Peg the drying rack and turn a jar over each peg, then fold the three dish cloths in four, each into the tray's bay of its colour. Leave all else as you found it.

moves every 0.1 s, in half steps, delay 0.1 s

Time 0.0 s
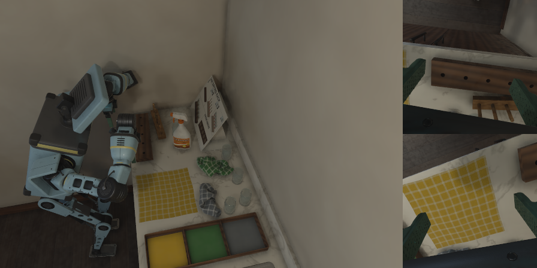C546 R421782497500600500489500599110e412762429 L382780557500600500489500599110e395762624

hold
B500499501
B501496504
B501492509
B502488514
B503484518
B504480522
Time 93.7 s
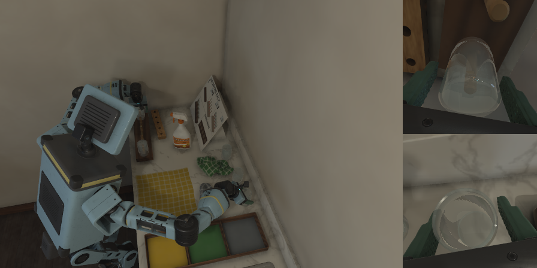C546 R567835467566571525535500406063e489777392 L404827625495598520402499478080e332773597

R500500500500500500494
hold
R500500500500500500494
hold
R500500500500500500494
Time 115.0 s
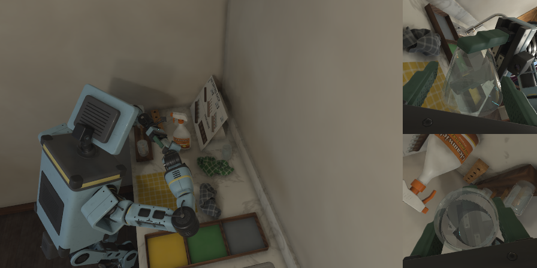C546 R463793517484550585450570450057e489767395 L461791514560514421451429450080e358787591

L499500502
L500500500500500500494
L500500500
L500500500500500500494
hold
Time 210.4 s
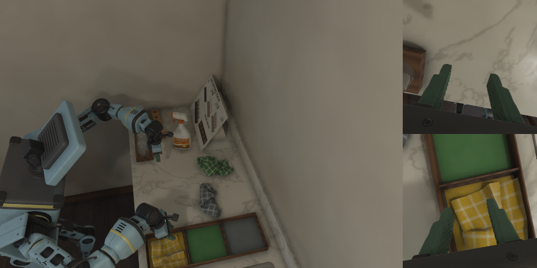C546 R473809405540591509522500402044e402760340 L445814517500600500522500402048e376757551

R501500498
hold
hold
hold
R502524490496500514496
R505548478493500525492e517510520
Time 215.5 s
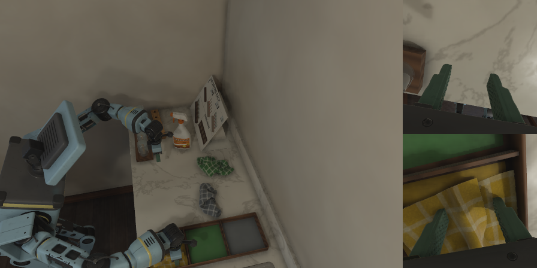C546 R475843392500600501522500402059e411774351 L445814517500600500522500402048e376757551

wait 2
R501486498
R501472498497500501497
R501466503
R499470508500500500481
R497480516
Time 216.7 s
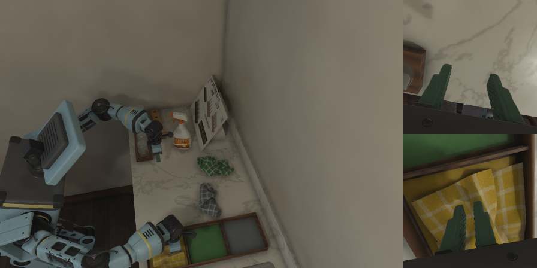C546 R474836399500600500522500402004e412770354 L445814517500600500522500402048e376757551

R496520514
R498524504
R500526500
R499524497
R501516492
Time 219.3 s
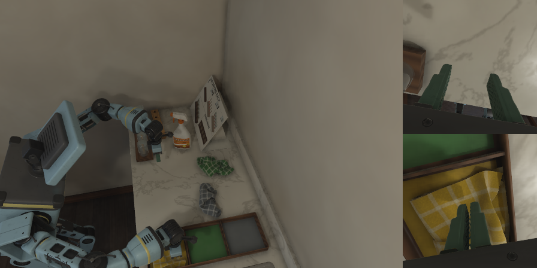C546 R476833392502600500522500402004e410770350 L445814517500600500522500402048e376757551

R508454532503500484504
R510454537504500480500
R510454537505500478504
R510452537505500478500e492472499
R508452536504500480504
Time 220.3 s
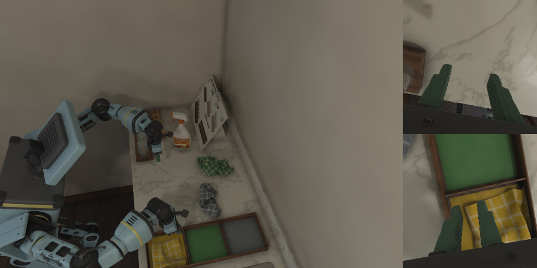C546 R480810408533594507522500402020e407759350 L445814517500600500522500402048e376757551

hold
R500500500 B501500500
B510500500
B525500500
B539500500
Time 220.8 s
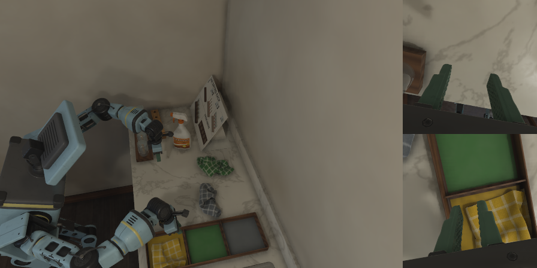C546 R481809409534594507522500402020e409759350 L447813517501600500522500402048e377757551

B546500501
B545500501
B535500500
B519500500
hold
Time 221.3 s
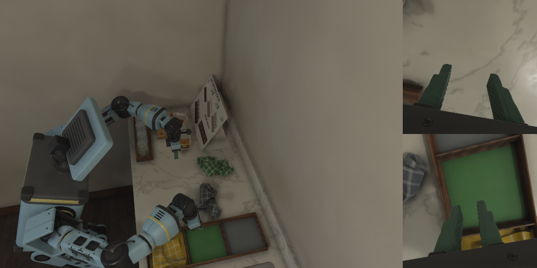C546 R506811414533594507522500402020e432759355 L471815523499600500522500402048e400757556

hold
hold
hold
hold
hold
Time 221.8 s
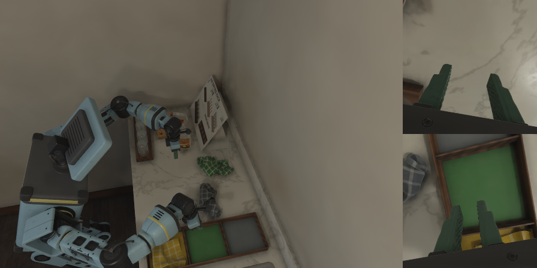C546 R504810414533594507522500402020e431759355 L469814523500600500522500402048e399757556

hold
hold
hold
L504502500498500499496
L523506497493494491500
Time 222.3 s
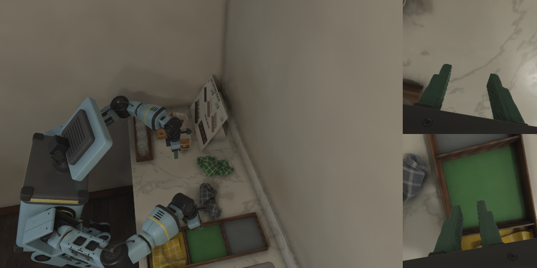C546 R504810414533594507522500402020e431759355 L469814523500600500522500402048e400757556

L543510492488488482492
L552512490486486477500
L554514490484486476496
L556514491484486476500
L558512492484486476496
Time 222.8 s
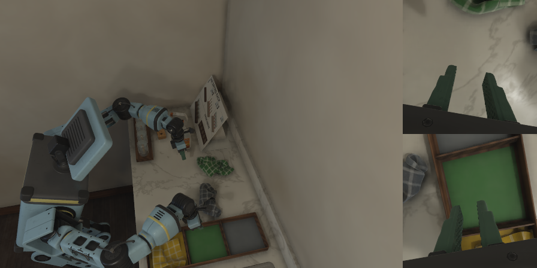C546 R504810414533594507522500402020e431759355 L481817521518598489531483406036e400761557

L555512493484484476500
L555510493484486476496
L559512495484486476500
L560518493486486477500
L554526497488488482500
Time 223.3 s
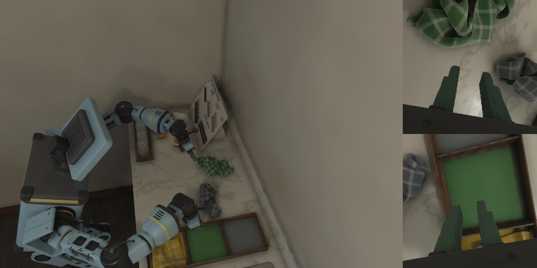C546 R504810414533594507522500402020e431759355 L497821519541589479538463415028e402767558

L546534500490492487500
L537538505
L528538505499500497503
L515524504501500498500
L504508500501500498495
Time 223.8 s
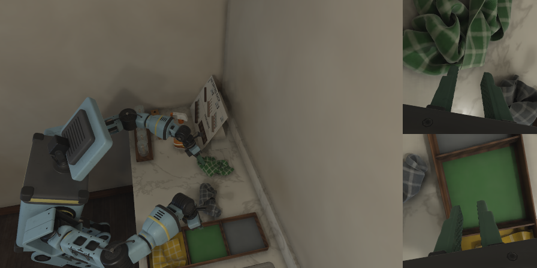C546 R504810414533594507522500402020e431759355 L507830519549584476538455419031e406776553

hold
L499500502
hold
hold
hold
L506510496
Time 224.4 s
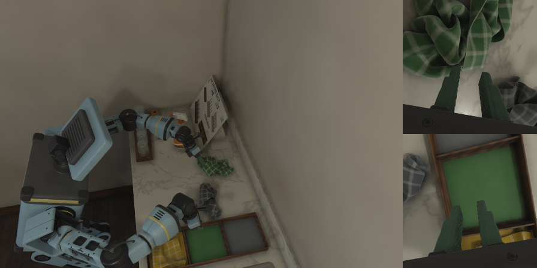C546 R504810414533594507522500402020e431759355 L507830519549584477538455419026e406777552

L512522492
L513530490
L512526492
L512520492
L510514487
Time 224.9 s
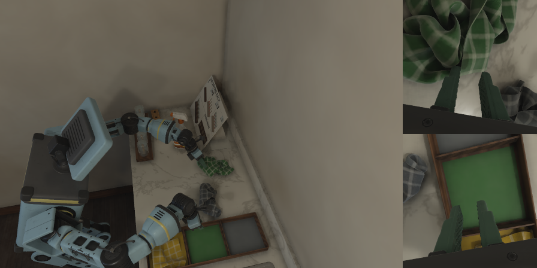C546 R504810414533594507522500402020e431759355 L510836518549584477538455419026e408781548

L510508487
L510502487
L508502486
L508502486
hold
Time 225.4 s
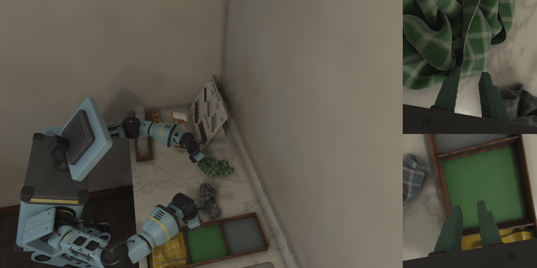C546 R504810414533594507522500402020e431759355 L513838514549584477538455419026e410783543

hold
hold
hold
hold
L503502497508496506505
L504506495517494512503
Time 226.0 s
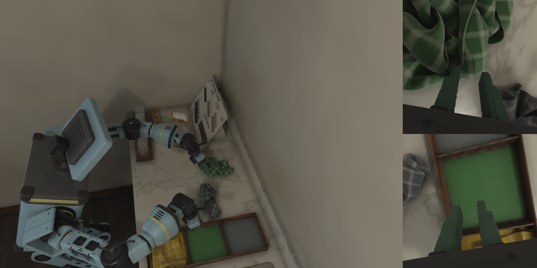C546 R504810414533594507522500402020e431759355 L513838514549584478539456419026e411783541

L503506493519492512500
L504506495519492512500
L505504498517494512500
L500504496511496509500e505518402
L497502497505498504504
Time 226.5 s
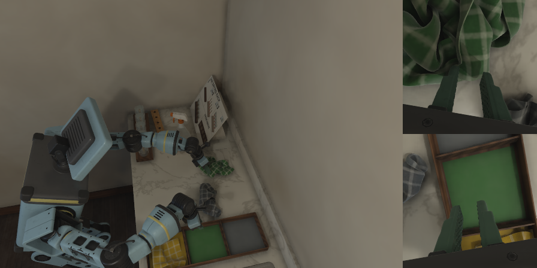C546 R504810414533594507522500402020e431759355 L514839512540591494548474416029e415785520

L497500501502498501500e500504480
Le499502482
hold
hold
hold
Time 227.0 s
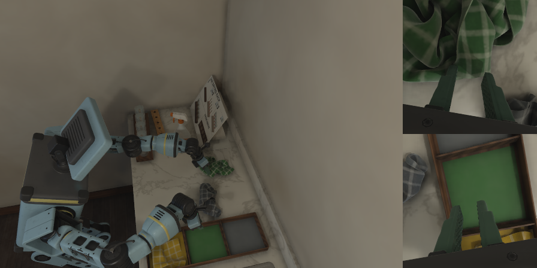C546 R504810414533594507522500402020e431759355 L514840512539592496549475416033e415786513

L500500500
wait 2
L500500504502500501500e501494522
L497500512e500484556
L493502517502500501500e497482564
L493500517e496488544
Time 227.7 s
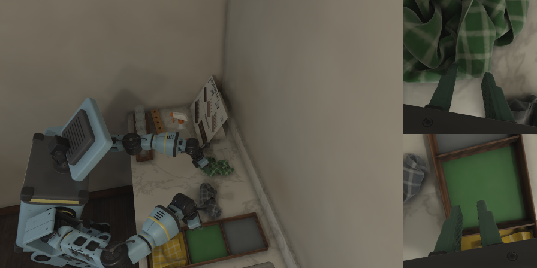C546 R504810414533594507522500402020e431759355 L514840513539592497549477416033e415785518

L495502511e499498523
hold
hold
hold
hold
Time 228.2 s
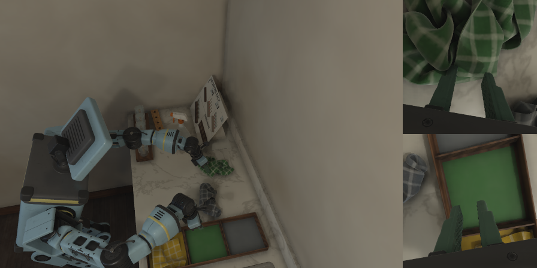C546 R504810414533594507522500402020e431759355 L513840515539592497549477416033e415784524

L498500499
L494500499 B503500500
L487500499 B506500500
L483502499 B509500499
L479502498 B511500499
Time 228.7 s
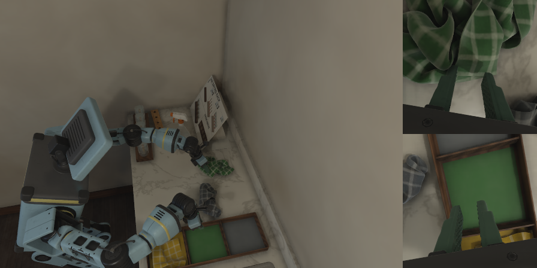C546 R505810414533594507522500402020e432759355 L512840515539592497549477416033e415782529

L476500496 B513500499
L472500495 B514500499
L471500496500498500500 B515500499
L471500496 B514500499
L474500495 B513500499
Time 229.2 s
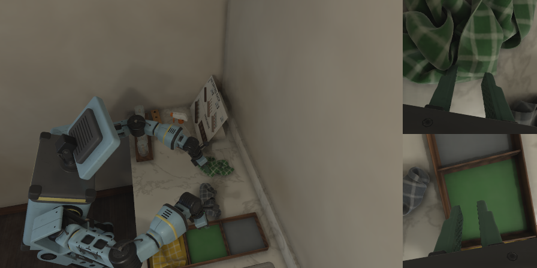C546 R512810415533594507522500402020e439759357 L512840515539592497549477416033e419777542

L476500496 B512500499
L480500496 B510501500
L486500498 B507501500
L489500500 B504500500
hold
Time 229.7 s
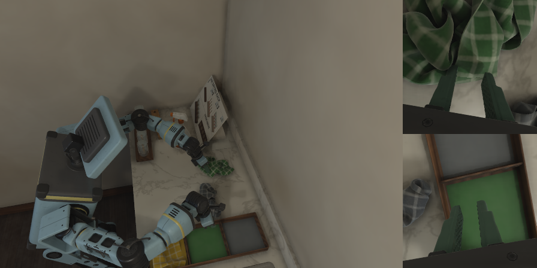C546 R518810416533594507521500402020e445759358 L513840516539592497549477416033e423774550

L499498497
hold
hold
L499504497502500505500
L498506495505500513500
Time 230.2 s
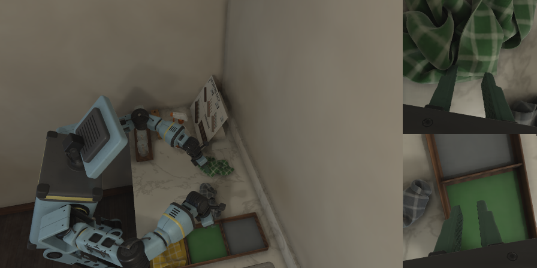C546 R518810416533594507521500402020e445759358 L512840515539592497549477416033e423774550

L497506492506498516500
L494506493504498515500
L493506495504500515500
L495506496504500515500
L496506494507498514500
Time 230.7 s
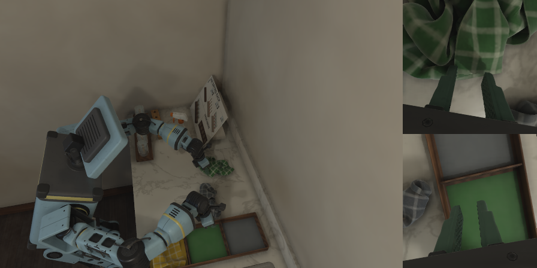C546 R518810416533594507521500402020e445759358 L511842514525597502552488415033e427776539

L497506492507498514500
L497504492504500515500
L496504494504500515500
hold
L498502499
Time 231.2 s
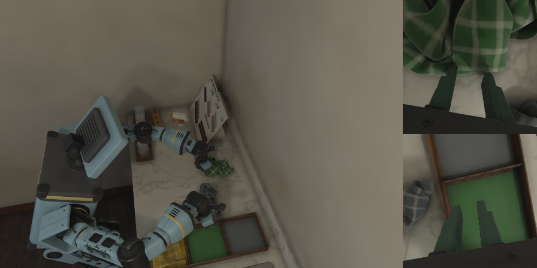C546 R518810416533594507521500402020e445759358 L510843512513599507553499416033e429780528

L499500502
hold
L502496501501500498503
L507474505504510491503
L511450511508520482494
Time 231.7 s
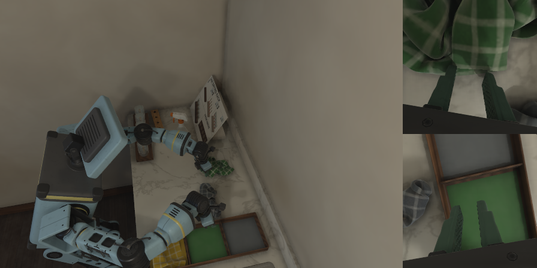C546 R518810416533594507521500402020e445759358 L510843512512599507553500415036e429780528

L516446518509524478500
L524456525508524475492
L536468537508524475500
L544478545509524478500
L548488546509524478493
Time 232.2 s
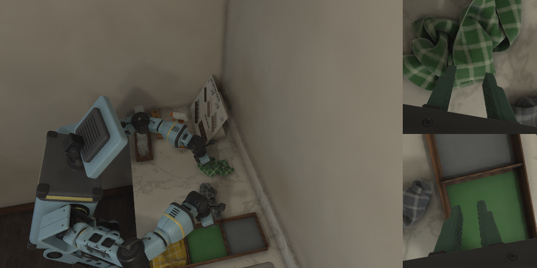C546 R518810416533594507521500402020e445759358 L516831518534593511534498406033e426770540

L548494545507522479500
L539512530504514486500
L528526516503506493500
L514522504
L504506500
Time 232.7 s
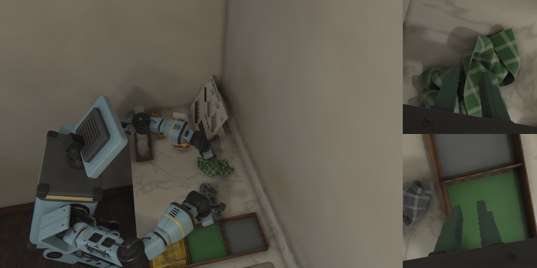C546 R518810416533594507521500402020e445759358 L527832528549587509519500402026e426775542

hold
L500500500
hold
L500504500
L502512501
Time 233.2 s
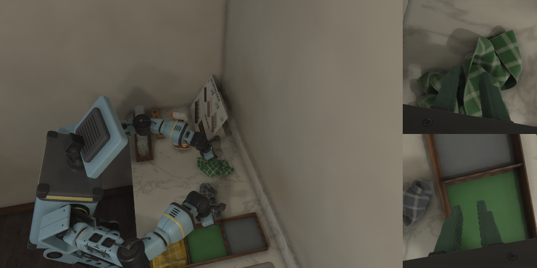C546 R518810416533594507521500402020e445759358 L528833528549587509519500402026e426776541

L506520502
L507522503
L507520503
L504514502
hold
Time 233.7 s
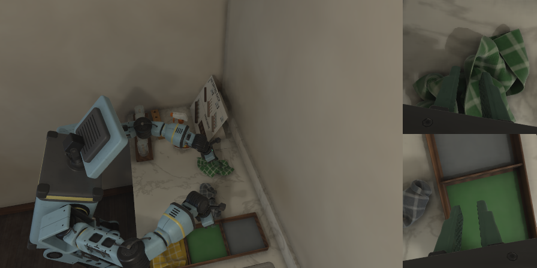C546 R518810416533594507521500402020e445759358 L529838528549587509519500402026e427779539

hold
L502498501500500500491
hold
hold
hold
L498500499500500500492
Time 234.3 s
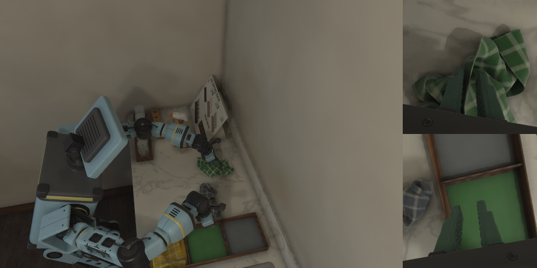C546 R518810416533594507521500402020e445759358 L529838528549587509519500402017e427780538

hold
hold
hold
L502500501500500500491
hold
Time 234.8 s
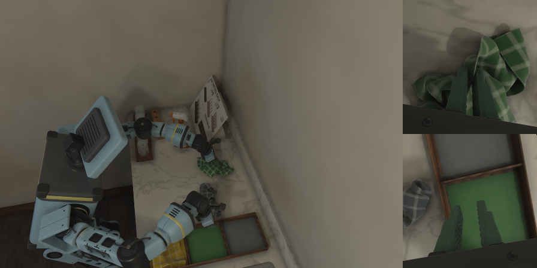C546 R518810416533594507521500402020e445759358 L529838528549587509519500402003e427780539

hold
hold
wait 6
R492496508504492495500 L493470497501506498500
R484492513508486491505 L486438492503512499500
R480490516510484487500 L484424491504512500500
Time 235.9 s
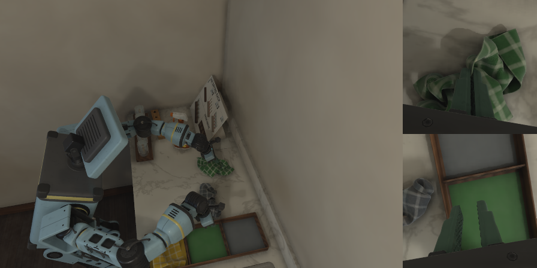C546 R517810417535593510525501403020e444759357 L528834528550586509516501401002e427778540

R480492516510482487500 L485432489504512500500
R482494516511482489500 L485432489503514497500
R482494516511484489500 L481430488503516499500
R480492516509484489500 L479428487505518498500
R481490514509482489500 L478426484507522499500e481454518
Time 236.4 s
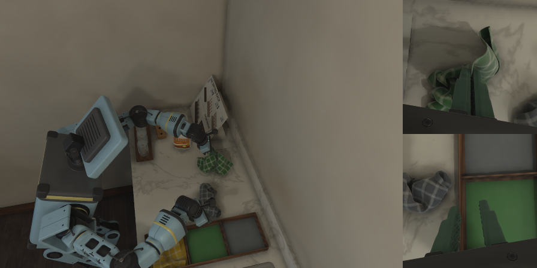C546 R512807422543587525540506409025e440762349 L524814525552585505503504400002e423766547

R478490515511482489500 L475426483508526497500e480450517
R478490515511482489505 L469428480508528497500e475456524
R478492515509482489500 L468434478510532498500
R480488517510484487503 L468430478510534496500
R480490516510484487500 L467432475510534496500
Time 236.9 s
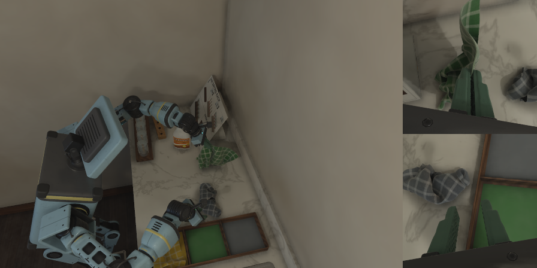C546 R505804426547578542557509419028e435765341 L515793519556583497474514405002e415753554

R481492514511482489500 L465432474510532498500
R480490516511482489500 L467434471510532498500
R478490515509484489500 L467436471510534498500
R478490517509484489500 L465440470510534496500
R478490517509482489503 L463442469509534495500
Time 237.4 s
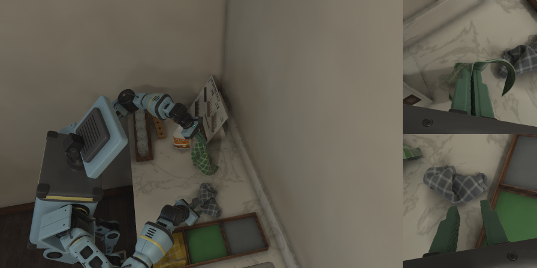C546 R500802430547569555569509429028e432768336 L507776512556582488449523417002e411747557

R478490517511482489500 L461448468508534497500
R478490517512482488500 L461452468510534498500
R478490517510482487500 L461458468510532496500
R478488515509484489500 L457460469510532496500
R478490515511484489500 L456464470510534496500
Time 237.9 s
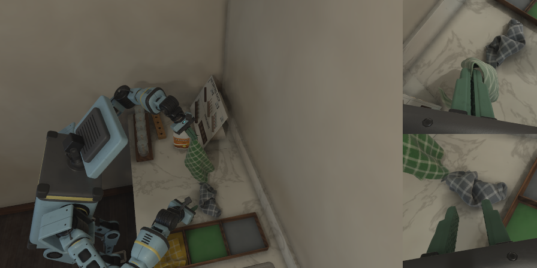C546 R494799434544558568581507442031e428771332 L496763503554581479428533439002e407742558

R478490515511482489504 L454468470510534498500
R477490514509482489500 L457470469510534498500e486486503
R477488514510482487500 L457472469510534496500
R477488514512484488500 L457472469510534496500
R479492513509484489500 L461474470508530497500
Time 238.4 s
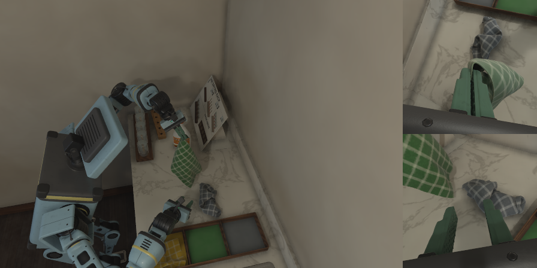C546 R488796438538547580590502456035e426775330 L484755495549582470414540469002e404738559

R488496508505490493500e498500499 L476486481505518498500
L492496492
L500500500500502500500
R500500500
hold
